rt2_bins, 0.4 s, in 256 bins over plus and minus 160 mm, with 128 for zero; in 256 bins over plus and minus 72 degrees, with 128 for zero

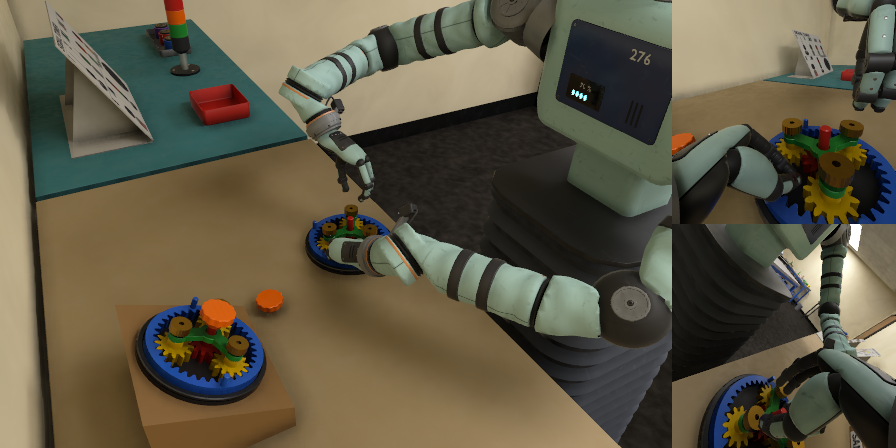R 380 -225 97, -3 13 -99, -31 94 13, 35, tips 13 15 104, 18 63 105, 4 63 105. L 428 -154 15, -37 -57 -73, -83 56 -2, 0, tips 15 -34 103, 14 -45 104, 5 -36 63. Base. Camera 765 490 620, -35 -72 -60, -90 44 0

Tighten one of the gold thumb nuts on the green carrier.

0 129 128 117 129 129 191 144 128 128 128 128 128 128 128 128 128 128 128 128 128 128 128 228 126 131 128 126 126 129 128 128 128 128 128 128
